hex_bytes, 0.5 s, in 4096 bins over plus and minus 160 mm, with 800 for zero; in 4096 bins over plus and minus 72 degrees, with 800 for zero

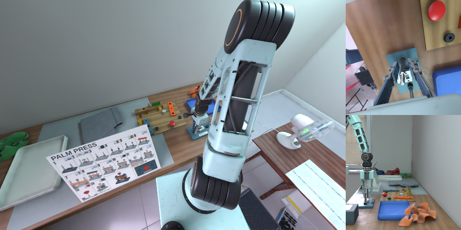R 154 679 425, 0 100 0, -39 0 92, 31. Base. Camera 736, 0 78 63, 100 0 0

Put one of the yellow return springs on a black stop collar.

80F807512800800800C6B800800800
